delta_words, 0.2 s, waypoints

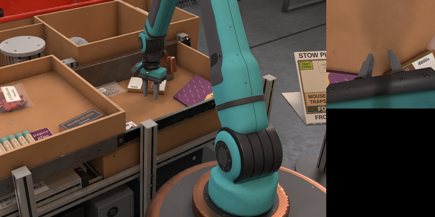R -23 853 1518, 0 100 0, -87 0 49, 36. Base. Camera 891, 2 52 86, 100 -3 0

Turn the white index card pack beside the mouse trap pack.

R left 9 up 3 away 48 cw 24 open 31 B500500500
